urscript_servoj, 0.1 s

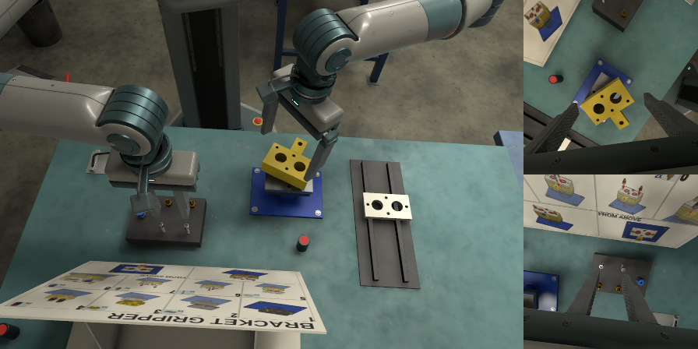R joints 91 39 -88 101 -89 92 -97, 616 -197 119, 0 0 -100, -34 -94 0, 42. L joints 91 26 -85 106 -86 89 11, 563 48 140, 0 -11 -99, -93 -36 4, 122. Torso joints 703. Base. Camera 946 -146 756, -48 18 -86, 29 95 3
servoj([1.5839, 0.6720, -1.5296, 1.7625, -1.5548, 1.6119, -1.6991]) # right
rq_move(171) # right
servoj([1.5888, 0.4604, -1.4807, 1.8531, -1.5093, 1.5544, 0.1972]) # left
rq_move(11) # left
set_torso([0.703])
set_base([0.000, 0.000, 0.0000])

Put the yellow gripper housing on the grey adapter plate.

servoj([1.5850, 0.6718, -1.5293, 1.7621, -1.5541, 1.6129, -1.6994]) # right
servoj([1.5934, 0.4752, -1.4964, 1.8652, -1.5143, 1.5307, 0.3947]) # left
set_base([0.000, 0.000, 0.0002])
